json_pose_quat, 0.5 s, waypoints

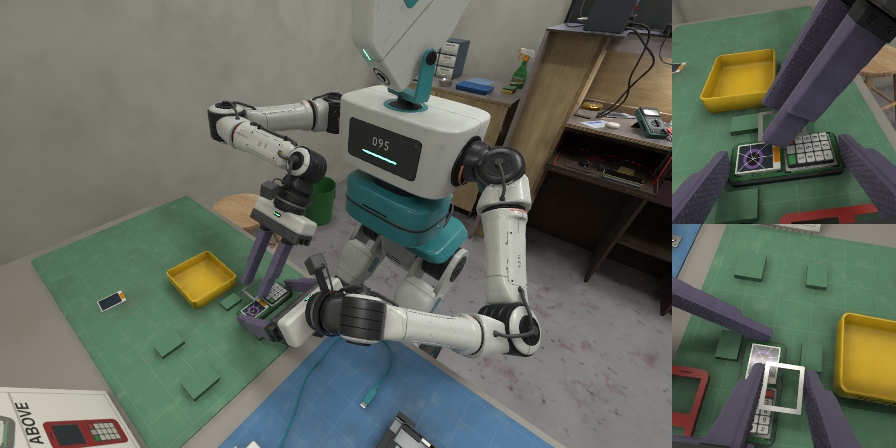R 511 -3 43, 59 5 -81, 8 -100 0, 40. L 508 32 17, 7 -84 -54, -100 -9 0, 110. Base. Camera 726 409 538, -58 -54 -61, -70 71 4
{"right": {"position": [0.511, -0.003, 0.043], "rotation": [0.014, -0.949, -0.040, -0.311], "gripper": 0.040}, "left": {"position": [0.508, 0.032, 0.017], "rotation": [0.323, 0.648, -0.594, 0.351], "gripper": 0.110}, "base": [0.000, 0.000, 0.000]}

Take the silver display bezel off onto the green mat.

{"right": {"position": [0.462, -0.054, 0.022], "rotation": [0.013, -0.950, -0.040, -0.308], "gripper": 0.030}, "left": {"position": [0.508, 0.032, 0.018], "gripper": 0.100}}
